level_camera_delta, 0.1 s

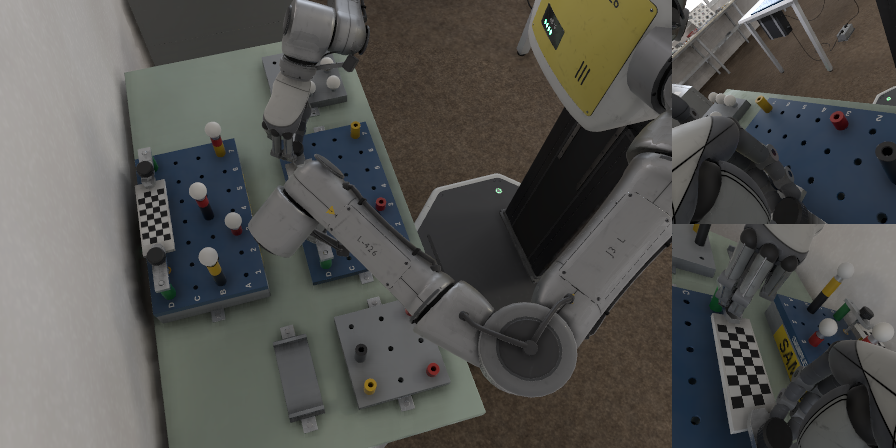R -83 862 617, 0 100 1, -46 1 -89, 20, tips 16 32 134, 25 72 134, 6 66 135, -11 47 60. L -33 862 441, -1 100 0, -25 0 -97, 21, tips 15 -31 134, 26 -68 135, 7 -68 135, -11 -47 60. Base. Camera 946, 0 89 46, 100 0 0

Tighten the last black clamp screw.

R503500497499559501485t501517495i500495499m500494498r500500500 L500500501500560499485t500483495i499509497m500508497r500500500 B500500500
